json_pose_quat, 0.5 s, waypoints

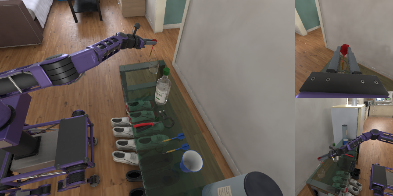R 815 345 262, 85 40 -35, 43 -90 2, 22. Camera 554 -433 753, 19 57 -80, 97 -25 4
{"arm": {"position": [0.815, 0.345, 0.262], "rotation": [0.118, -0.800, -0.187, -0.558], "gripper": 0.022}}

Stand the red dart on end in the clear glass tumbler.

{"arm": {"position": [0.858, 0.368, 0.236], "rotation": [0.114, -0.803, -0.186, -0.554], "gripper": 0.012}}
